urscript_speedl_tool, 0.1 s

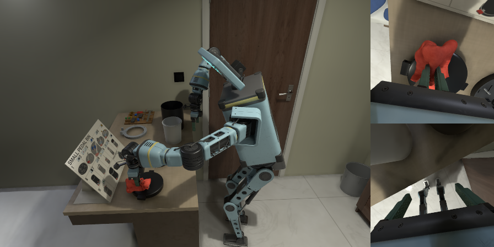R 40 791 1354, 0 100 0, 25 0 97, 110. L -288 828 841, 0 100 1, 0 -1 100, 13. Base. Camera 1773, -2 50 87, 100 5 0

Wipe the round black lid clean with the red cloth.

speedl(in_tool([0.000, 0.000, 0.000, 0.00, 0.00, 0.00]), a=5) # right
rq_move(0) # right
speedl(in_tool([-0.110, -0.045, 0.004, 0.00, 0.00, 0.00]), a=5) # left
rq_move(233) # left
set_base([0.000, 0.000, 0.00])
